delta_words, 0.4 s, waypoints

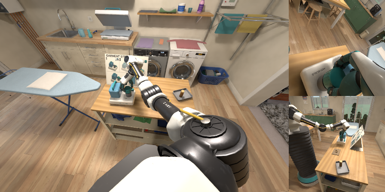R -137 561 559, 0 100 0, -88 0 -48, 45, tips 15 16 124, 24 75 126, 6 76 126, -10 40 65, -21 39 59. Base. Head -38 49. Camera 696, 0 76 65, 100 0 0

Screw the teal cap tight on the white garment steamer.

R left 1 near 1 cw 29 close 17t503542486i497478494m499478492r500500496l501501495 B500500500
